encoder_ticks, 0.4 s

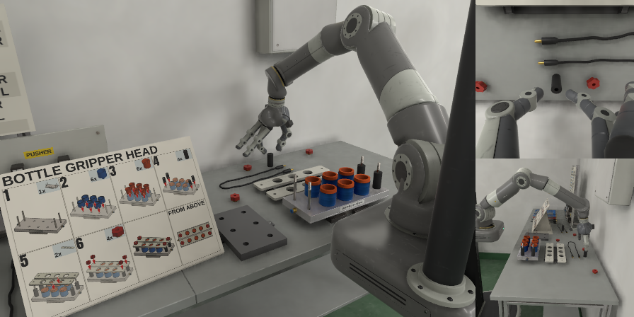R joints 27 47 25 74 -38 61 -99, 758 -149 78, 19 -2 -98, 12 99 0, 41, tips 0 -33 176, 30 125 157, 0 31 178, -30 125 157. Torso joints 750. Base. Camera -268 625 524, 80 -48 -36, -53 -85 -4
2360,2579,2329,2895,1618,2746,917,41,0,-33,176,30,125,157,0,31,178,-30,125,157,750,0,0,2048

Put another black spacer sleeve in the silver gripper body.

2359,2584,2327,2898,1618,2734,924,41,0,-34,176,30,124,157,0,30,178,-30,125,157,750,0,0,2048
